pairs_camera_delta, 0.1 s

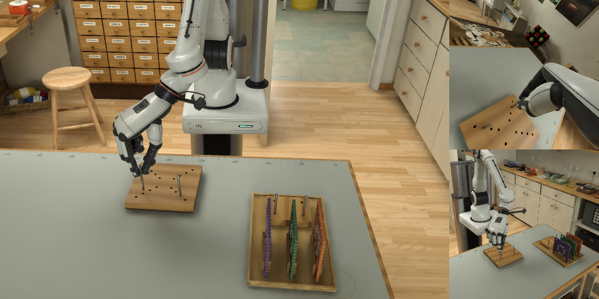R -215 49 1115, -6 86 50, -89 18 -42, 0, tips 22 54 177, 23 76 179, 9 64 89, -14 61 79, -32 59 72. Base. Camera 772, 1 -83 -56

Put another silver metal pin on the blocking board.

position x=+0 y=+2 z=+1 rotation rx=-1.2 ry=-0.6 rz=+0.9 thumb thumb_x=+2 thumb_y=+9 thumb_z=-2 index index_x=+1 index_y=-9 index_z=-3 middle middle_x=+0 middle_y=+0 middle_z=+0 ring ring_x=+0 ring_y=+0 ring_z=-1 little little_x=+1 little_y=+0 little_z=+0 | base forward=+0 left=+0 turn_left=+0.0
